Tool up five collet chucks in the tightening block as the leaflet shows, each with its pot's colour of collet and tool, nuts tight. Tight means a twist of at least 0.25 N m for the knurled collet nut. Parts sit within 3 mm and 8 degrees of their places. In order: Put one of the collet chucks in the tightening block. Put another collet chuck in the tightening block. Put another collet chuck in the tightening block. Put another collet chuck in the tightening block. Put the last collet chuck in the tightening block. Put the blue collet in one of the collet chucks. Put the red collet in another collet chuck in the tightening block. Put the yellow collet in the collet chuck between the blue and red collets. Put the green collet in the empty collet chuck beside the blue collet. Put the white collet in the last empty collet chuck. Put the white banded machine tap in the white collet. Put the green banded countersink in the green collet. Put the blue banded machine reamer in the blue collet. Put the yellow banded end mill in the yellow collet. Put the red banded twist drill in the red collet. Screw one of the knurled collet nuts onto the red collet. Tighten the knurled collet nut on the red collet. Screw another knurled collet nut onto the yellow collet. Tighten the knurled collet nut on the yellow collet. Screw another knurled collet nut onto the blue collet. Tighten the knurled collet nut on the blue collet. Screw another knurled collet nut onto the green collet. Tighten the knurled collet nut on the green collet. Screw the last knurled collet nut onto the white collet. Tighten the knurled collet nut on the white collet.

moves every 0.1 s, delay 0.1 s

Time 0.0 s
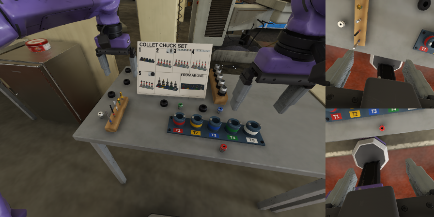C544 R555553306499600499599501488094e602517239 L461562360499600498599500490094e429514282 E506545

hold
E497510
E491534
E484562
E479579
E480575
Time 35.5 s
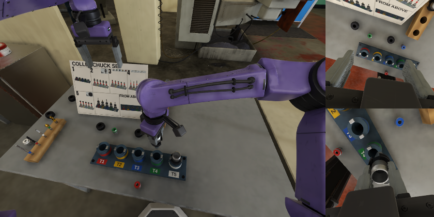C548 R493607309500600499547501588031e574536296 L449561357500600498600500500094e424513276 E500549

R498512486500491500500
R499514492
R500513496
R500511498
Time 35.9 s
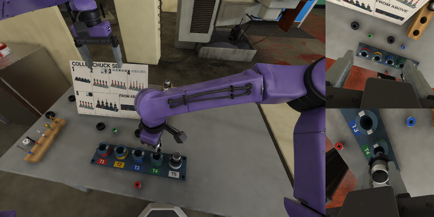C548 R492610305500600499539501592031e573537297 L449561357500600498600500500094e425513276 E500549

hold
R500503500
hold
hold
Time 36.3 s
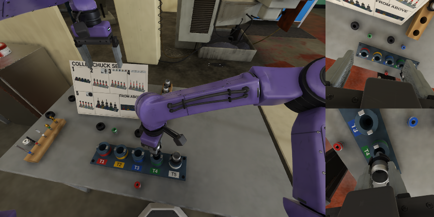C548 R492613305500600499538501592031e573538297 L449561357500600498600500500094e424513276 E500549

hold
R501503499500501500500
R501509499
R500517499500502500500e498510505
R500522500
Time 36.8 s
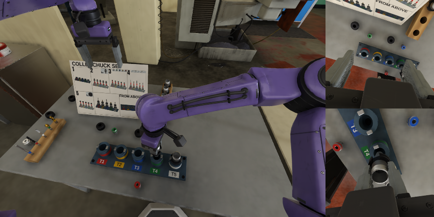C548 R492615305500600499539501592031e573539298 L449561357500600498600500500094e424513276 E500549

R500525500
R501524499
R501520499
R501515499
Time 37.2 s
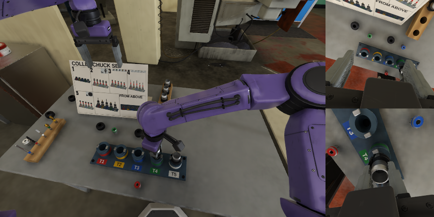C548 R492623305500600499540501592031e572542299 L449560357500600498600500500094e425513276 E500549

hold
hold
R500500500
hold
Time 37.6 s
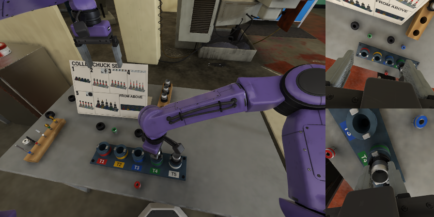C548 R492626305500600499540501592031e571544300 L449560357500600498600500500094e425513276 E500549

hold
R500499499
R500500499
R500502499
R500503500
R501503500
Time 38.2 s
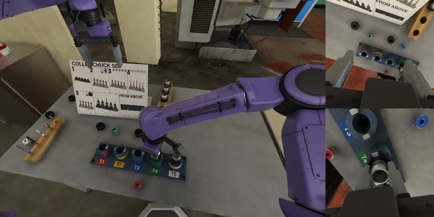C548 R492627305500600499540501592031e571544301 L449560357500600498600500500094e425513276 E500549

R501503500
R501503499
R500504499
R500504500e499505503
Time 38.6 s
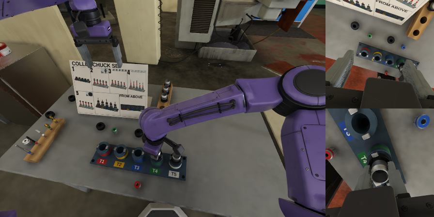C548 R492628305500600499540501592031e571545301 L449560357500600498600500500094e425513276 E500549

R499504500
R500503500
R500504500
R500506500
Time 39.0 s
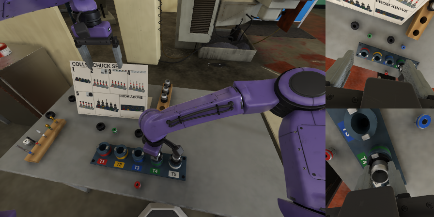C548 R492630305500600499540501592031e571547302 L449561357500600498600500500094e424513277 E500549

R500499500
hold
hold
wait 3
R500500500500500500524
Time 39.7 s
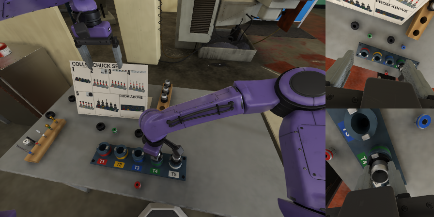C548 R492630305500600499540501592031e571546302 L449561357500600498600500500094e424513276 E500549

hold
hold
hold
hold
R500495499
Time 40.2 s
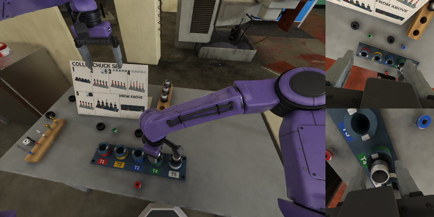C548 R492630305500600499540501592055e571546302 L449561357500600498600500500094e424513276 E500549

R500489499
R500480499
R500472501
R502464507500502500500e507485492
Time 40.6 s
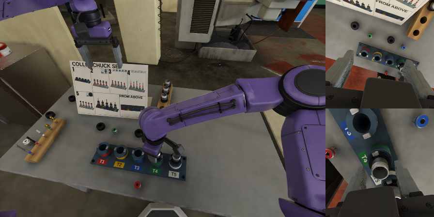C548 R492627305500600499540501592055e571545301 L449561357500600498600500500094e424513276 E500549

R504460516500504500500e509485491
R506468531500507500500e509492494
R507479544500510500500e505498498
R508490554500513500500e501505502
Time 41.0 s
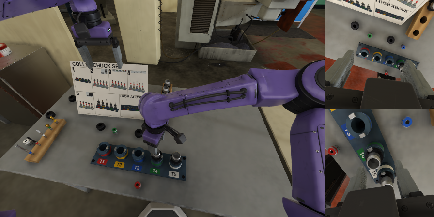C548 R493615310500600499544501590055e574540298 L449561357500600498600500500094e424513277 E500549

R509496559500514499500e498508504
R509499559500514500500e495509505
R510500559500514500500e493510506
R510500558500515500500e491510507
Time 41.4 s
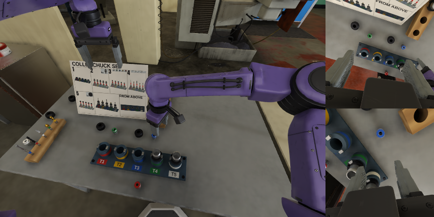C548 R496613328500600498557501582055e574542299 L449561357500600498600500500094e424513276 E500549

R510500558501514500500e488511507
R510501557501514500500e486511507
R509502554501513500500e484512507
R508501549501512500500e483512507
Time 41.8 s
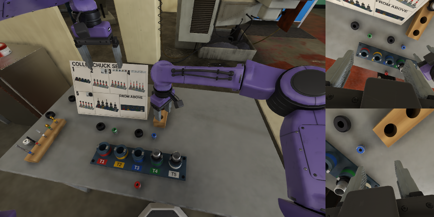C548 R500613345500600498568501573055e570545301 L449561357499600498600501500094e424513276 E500549

R507500543501511500500e483512506
R507500536501509500500e485511505
R506500530501507500500e486509504
R505500523501505500500e489507504
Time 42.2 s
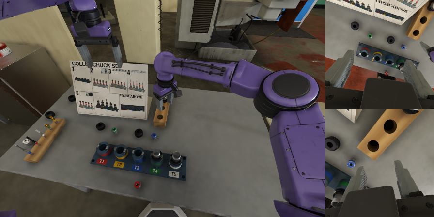C548 R503613359500600498576501565055e565549303 L449560357500600498600500499094e424513276 E500549

R503500517501504500500
R502500510
R501500505
hold
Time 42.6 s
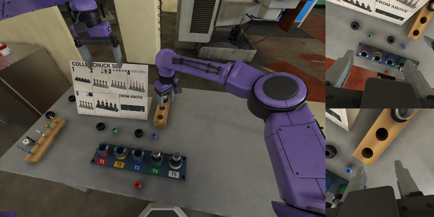C548 R504614364500600499579501561055e562551304 L449561357500600498600500500094e424513276 E500549

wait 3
R501500500 B500500501
L499500499 B500500502
R502500500 L498500499 B500500504
R503500500500501500500 L496500499500499500500 B500500506
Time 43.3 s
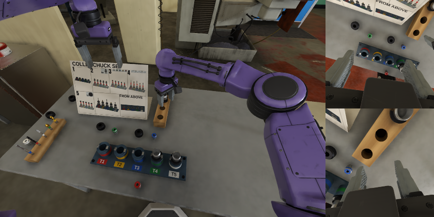C548 R504614364500600499579501561055e562551304 L449561357500600498600500500094e424513276 E500549

R503500500 L495500498 B500500507
R505500500 L495500498 B500500508
R507500499500501500500 L496500498500499500500 B500500509
R509499499500502500500 L496500498 B500500511
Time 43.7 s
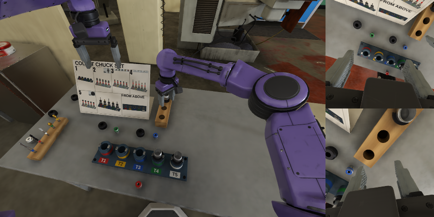C548 R505614364500600499579501561055e563551304 L448561357500600498600500500094e424512276 E500549

R511499499 L497500498500499500500 B500500512
R512499499500503500500 L496499498 B500500513
R514500499500503500500 L496499499500499500500 B500500514
R516500499500503500500 L496499499 B500500515
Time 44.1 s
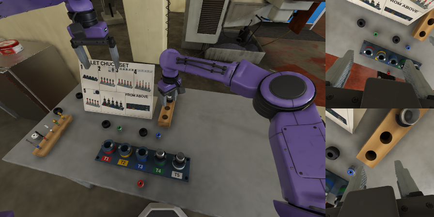C548 R508614364500600499581501559055e566550304 L446561356500600498600500501094e423512275 E500549

R517500499500503500500 L497500499 B500500516
R519500498500504500500 L497500498 B500500517
R519500498499504500500e517499497 L497500498500499500500 B500500518
R521500497499504500500e518499497 L497500498 B500500519
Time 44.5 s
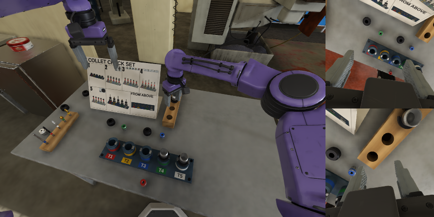C548 R513614363500600499583501556055e570549303 L445561356500600498600500502094e422512275 E500549

R522500497500504500500e519499496 L497500498 B500500520
R523500497500505500500e520498495 L497500499 B500500521
R525500496500505499500e520497494 L497500499500499500500 B500500522
R526499496500505499500e520497493 L497499499 B500500523
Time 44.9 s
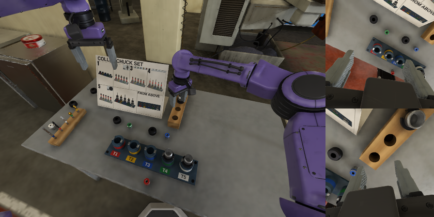C548 R520614363499600499585501552055e576549301 L444561355500600498600500503094e422512274 E500549

R527500495500505500500 L497500499 B500500524
R528500494500506500500 L497500499 B500500524
R529500494500506500500 L498500499 B500500524
R530499493500506500500 B500500525
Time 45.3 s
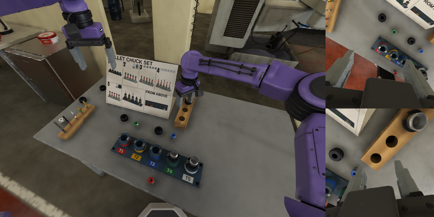C548 R528614361500600499588501547055e583547299 L443561355500600498600500504094e421512274 E500549

R531500493499506500500 L499500499 B500500526
R531500492499506500500e524499488 L498500499 B500500526
R531500491499507500500e525500487 B500500526
R532500490500507500500e526501486 L499500499500499500500 B500500526
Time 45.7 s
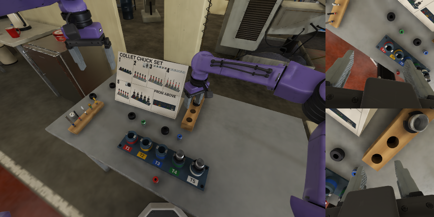C548 R536614359499600499591501542055e589546296 L443561355500600498600500504094e420512273 E500549

R532500490500507500500e525500485 B500500527
R532500489500507500500e524500484 L500499499 B500500527
R532499488500507500500e524500483 L499499499 B500500527
R532500487500507499500e524501482 B500500527
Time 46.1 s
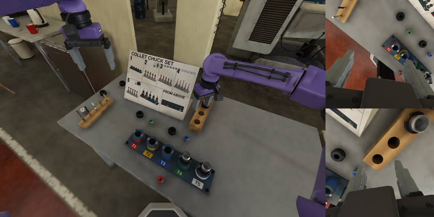C548 R547614355499600499594501535055e598546290 L442561355500600498600500504094e421512273 E500549

R533499487500507499500 L499500500 B500500527
R532500486499507500500 B500500526
R532500486499507500500 B500500526
R532500485499507500500 L501500500 B500500526
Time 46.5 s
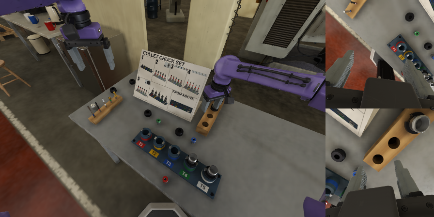C548 R556614352500600499596501528055e605547285 L442561355500600498600500504094e420512273 E500549

R531500485500506500500 B500500526
R530500484500506500500 B500500525
R530500484500506500500 L501500500 B500500525
R529500484499507500500e520509478 B500500525
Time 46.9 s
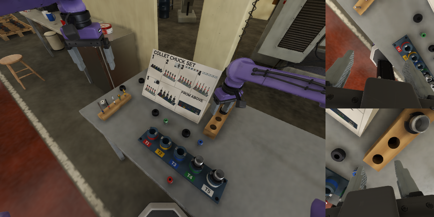C548 R565614347499600499598501521055e612548278 L442561355500600498600500504094e420512273 E500549

R528500484499507500500 B500500524
R527500484499507500500 L502500501500501500500 B500500523
R527500483500506499500 L502500501 B500500522
R526500483500506499500 L503500501 B500500522
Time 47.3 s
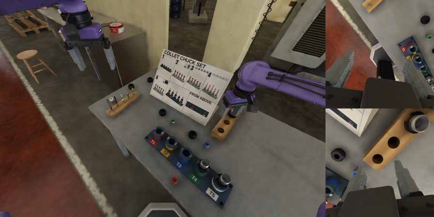C548 R574614342499600499599501514055e618550271 L443561355500600498600500504094e420512273 E500549

R525500483500506500500 B500500521
R524500483500506500500 L502499501 B500500520
R523500483500505500500 L502499501 B500500518
R522500484500505500500 L503500501500501500500 B500500518
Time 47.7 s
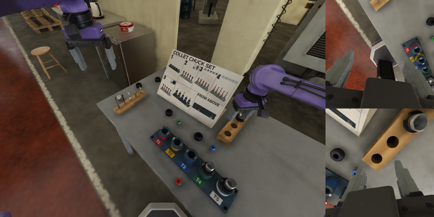C548 R583614336499600499600501507055e623553262 L443561355500600498600500503094e421512274 E500549

R520500484499505500500 L503500501 B500500517
R518500485499505500500 L503500501 B500500516
R517500485499505500500 L503500501 B500500514
R517500486500504500500 L503500501 B500500514
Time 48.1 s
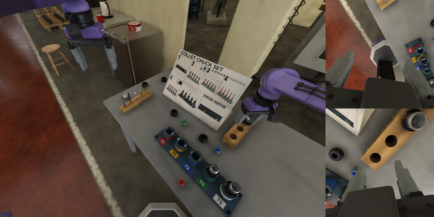C548 R589614331499600499600501501055e626557256 L444561356500600498600500503094e422512274 E500549

R516500487500504500500 L503500501500501500500 B500500513
R514500488500503499500 L503500501 B500500511
R513500489499503499500 L504500501 B500500509
R512500489499503499500 L504500502500501500500 B500500508
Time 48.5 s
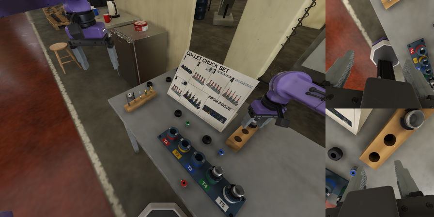C548 R594614327499600499600501497055e629562250 L445561356500600498600500502094e422512275 E500549

R510500490499503500500 L504500502 B500500508
R509500492500503500500 L504500501 B500500506
R507500493 L503500501500501500500 B500500505
R507500494500502500500 L504500501 B500500503
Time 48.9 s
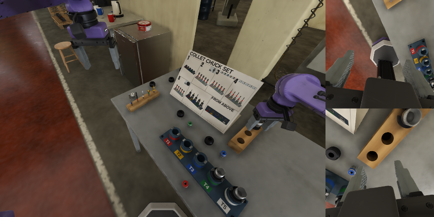C548 R597614324499600499600501494055e630566247 L446561356500600498600500501094e423512275 E500549

R506500494 L504500501
R505500496 L504500502500501500500
R503500496500501500500 L504500502
R502500497
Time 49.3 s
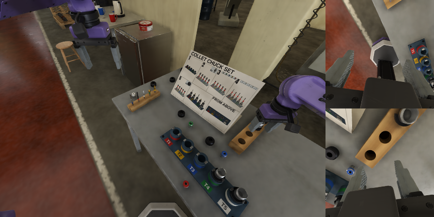C548 R600614322499600499600501492055e630568244 L448561357500600498600500500094e424512276 E500549

R501500498 L502500501
hold
hold
hold
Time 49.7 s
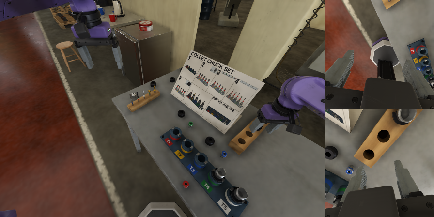C548 R600614321499600499600501492055e631569243 L449561357500600498600500500094e425513277 E500549

R503500504
R507501508500500500503
R514501514
R519502520500500500497
R525503525
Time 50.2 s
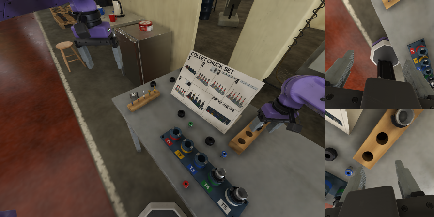C548 R602614323499600499600501491058e630568244 L449561357500600498600500500094e425513277 E500549

R527504529
R528504530500501500500
R526503529
R523502526
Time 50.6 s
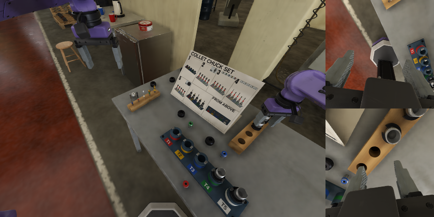C548 R610615331499600498600501491053e629563249 L449561357500600498600500500094e425513276 E500549

R520502522501500499503
R516501517
R512501512501500500496
R508500507
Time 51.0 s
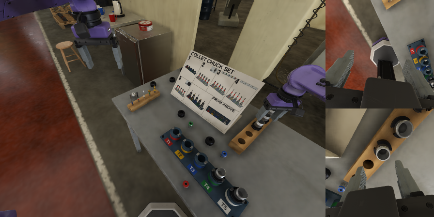C548 R616616337499600498600501491056e627559255 L449561357500600498600500500094e425513276 E500549

hold
hold
hold
R500500500
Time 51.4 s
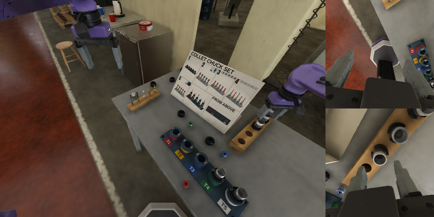C548 R619616340499600499600501491052e626559256 L449561357500600498600500500094e425513277 E500549

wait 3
R500504499
R500509499
R501516499500500499500
R501522500500500499503
R501526501
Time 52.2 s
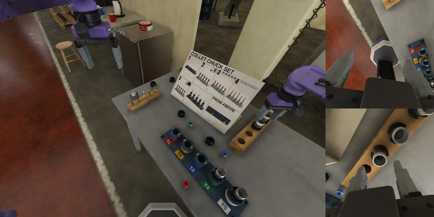C548 R619618340499600499600501491052e627559256 L449561357500600498600500500094e425513277 E500549

R500528501500500500493
R500526501
R499524500
R499518500
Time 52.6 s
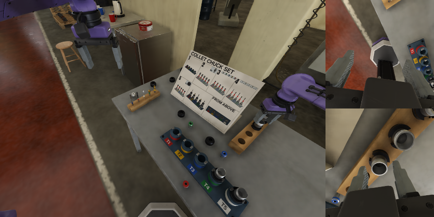C548 R619626340499600499600501491048e626560257 L449561357500600498600500500094e425513276 E500549

R499513500
R499507500
hold
hold
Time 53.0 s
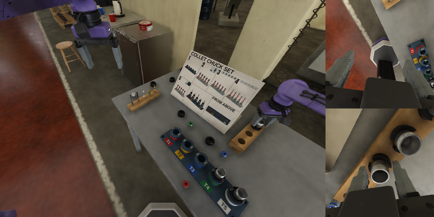C548 R619631340499600499600501490048e626561258 L449561357500600498600500500094e425513277 E500549

hold
R500500500500500500460
R500500500500500500460
R500499500500500500463
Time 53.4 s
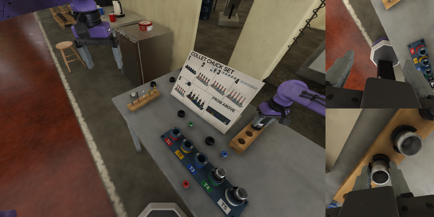C548 R619632340499600499600501491031e626561258 L449561357500600498600500500094e425513277 E500549

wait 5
R499499500
hold
hold
R499495500
R499490499
R500483499
R500477499
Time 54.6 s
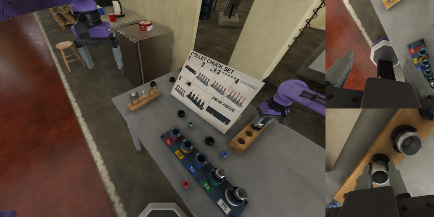C548 R619631340499600499600501491031e626561258 L449561357500600498600500500094e424513276 E500549

R500470500e501497497
R499462500e500496497
R499455501
R497451499
